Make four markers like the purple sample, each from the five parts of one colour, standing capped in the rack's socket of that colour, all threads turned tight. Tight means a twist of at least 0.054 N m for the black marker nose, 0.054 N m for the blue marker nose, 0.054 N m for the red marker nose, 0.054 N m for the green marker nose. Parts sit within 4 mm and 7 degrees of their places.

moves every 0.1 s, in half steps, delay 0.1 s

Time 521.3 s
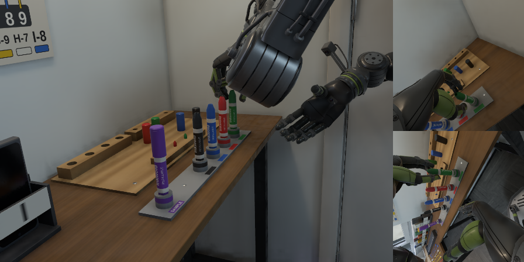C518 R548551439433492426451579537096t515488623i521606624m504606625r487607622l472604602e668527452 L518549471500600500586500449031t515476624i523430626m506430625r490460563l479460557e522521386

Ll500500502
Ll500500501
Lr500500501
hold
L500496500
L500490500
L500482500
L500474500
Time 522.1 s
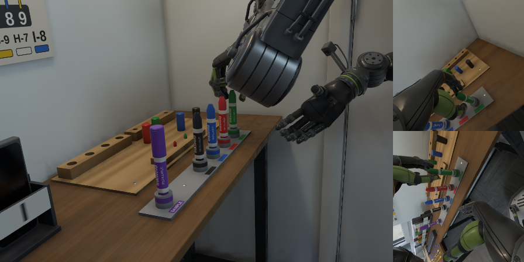C518 R548551439433492426451579537096t515488623i521606624m504606625r487607622l472604602e668527452 L518548471500600500586500449031t515476624i523431626m506430625r490460566l479461559e521521386

L502468499
L502470499
L501474497500498500500
L497478493500496500500
L494480485500496500500
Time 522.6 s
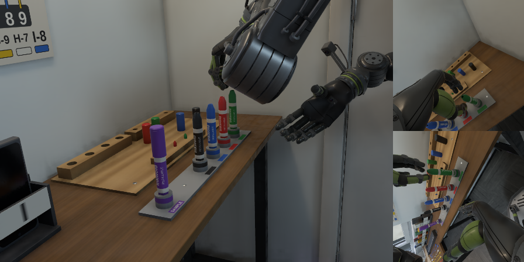C518 R548551439433492426451579537096t515488623i521606624m504606625r487607622l472604602e668527452 L518541470500600500587500450031t515476624i523431626m506430625r490460566l479461559e520520388

L491486474500496500500
L488494466500494500500
L484498463500494500500
L484498463500494500500
L483498461500494500500e488488462
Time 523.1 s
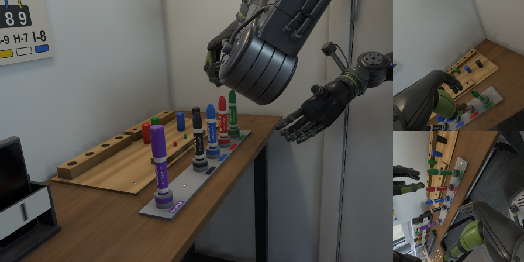C518 R548551439433492426451579537096t515488623i521606624m504606625r487607622l472604602e668527452 L514538462500600501589500454031t515476624i523431626m506430625r490460566l479461559e519519381

L482498460498494501500
L482498458498494501500
L484498457500494500500
L484498457500494500500
L484498457500494500500
